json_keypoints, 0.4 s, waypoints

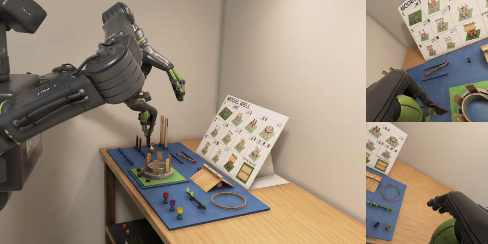R 427 8 391, 0 0 -100, 100 0 0, 96, tips 15 -12 123, 21 106 124, 4 106 125, -13 107 122, -28 104 102. L 432 400 166, 3 2 -100, -76 -65 -4, 0, tips 15 -39 125, 17 -51 125, 6 -44 67, -10 -41 59, -22 -40 53. Base. Camera 330 -1023 601, 16 95 -26, 99 -15 4
{"right": {"points": [427.2, 8.8, 511.5, 368.9, 8.5, 391.6, 484.9, 8.4, 391.3], "thumb": [15.0, -11.9, 123.1], "index": [21.1, 105.6, 124.2], "middle": [4.0, 106.2, 125.3], "ring": [-12.5, 106.7, 121.6], "little": [-28.1, 104.4, 102.2]}, "left": {"points": [428.0, 397.6, 286.3, 424.4, 393.9, 166.0, 439.6, 406.9, 166.8], "thumb": [15.1, -38.5, 124.6], "index": [16.6, -51.2, 125.4], "middle": [6.4, -43.8, 66.9], "ring": [-9.7, -40.8, 59.1], "little": [-21.6, -40.5, 53.4]}, "base": [0.0, 0.0, 0.000]}

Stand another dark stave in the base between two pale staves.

{"right": {"points": [426.5, 8.8, 512.5, 368.3, 8.5, 392.6, 484.3, 8.5, 392.5], "thumb": [14.9, -11.9, 123.1]}, "left": {"points": [429.8, 327.1, 280.9, 427.0, 322.8, 160.6, 439.9, 338.1, 161.4], "thumb": [16.0, -45.2, 122.7], "index": [17.5, -44.4, 122.9], "middle": [6.4, -43.8, 66.8], "ring": [-9.8, -41.0, 59.0], "little": [-21.3, -40.5, 53.3]}, "base": [0.0, -0.1, 0.000]}
